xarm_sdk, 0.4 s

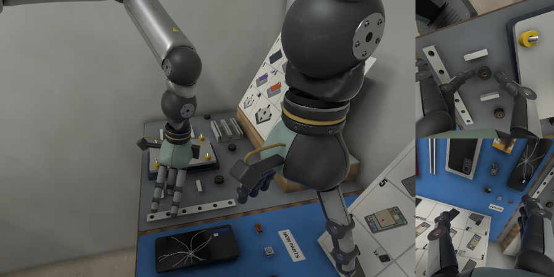R 398 -221 193, 0 0 -100, 0 100 0, 126, tips 0 -75 145, 23 74 147, 0 74 147, -23 74 147. L 380 115 23, -11 10 -99, 70 72 0, 35, tips 0 27 145, 23 -101 131, 0 -26 146, -23 -100 132. Base. Camera 188 -349 464, 46 71 -53, 82 -57 -5
right.set_servo_cartesian([398.0, -220.6, 193.0, 179.9, -0.1, 180.0])
right.set_gripper_position(850)
right.move_thumb(0.0, -75.3, 145.1)
right.move_index(23.0, 73.7, 146.7)
right.move_middle(0.0, 73.7, 146.7)
right.move_ring(-23.0, 73.7, 146.7)
left.set_servo_cartesian([380.4, 115.0, 23.0, -179.9, -8.5, 135.9])
left.set_gripper_position(236)
left.move_thumb(0.0, 27.1, 144.8)
left.move_index(23.0, -100.9, 130.7)
left.move_middle(0.0, -25.6, 146.4)
left.move_ring(-23.0, -99.8, 131.7)
base.move(0.0, 0.0, 0.0)

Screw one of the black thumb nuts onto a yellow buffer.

right.set_servo_cartesian([398.0, -220.6, 193.0, 180.0, -0.1, 180.0])
right.move_index(23.0, 73.6, 146.8)
right.move_middle(0.0, 73.6, 146.8)
right.move_ring(-23.0, 73.6, 146.8)
left.set_servo_cartesian([380.6, 114.8, 18.8, -180.0, -8.4, 135.9])
left.set_gripper_position(148)
left.move_thumb(0.0, 21.2, 144.5)
left.move_index(23.0, -102.7, 128.9)
left.move_middle(0.0, -19.1, 146.3)
left.move_ring(-23.0, -102.6, 128.9)
